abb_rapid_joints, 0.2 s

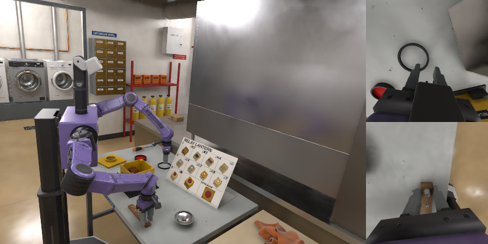R joints 102 95 53 125 -82 -83 -64, 347 -390 29, 0 1 -100, -86 -51 0, 34. L joints 115 9 27 77 -24 -57 39, 576 147 65, 0 0 -100, -16 -99 0, 36. Torso joints 743. Base. Camera 148 -1345 809, 33 90 -28, 95 -32 8
T_ROB_R: MoveAbsJ [101.9,95.1,52.6,124.9,-81.9,-83.0,-64.2], vmax, fine, tool0;
T_ROB_R: g_MoveTo 33.6;
T_ROB_L: MoveAbsJ [115.2,8.6,27.1,77.0,-23.5,-56.7,38.5], vmax, fine, tool0;
T_ROB_L: g_MoveTo 36.0;
Set_torso [742.8];
Set_base [0.0,0.0,0.0];

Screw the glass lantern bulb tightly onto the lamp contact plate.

T_ROB_R: MoveAbsJ [101.8,95.1,52.5,124.8,-82.1,-82.7,-64.4], vmax, fine, tool0;
T_ROB_L: MoveAbsJ [115.3,8.6,27.1,77.1,-23.6,-56.6,38.6], vmax, fine, tool0;
Set_base [-0.1,0.0,0.0];
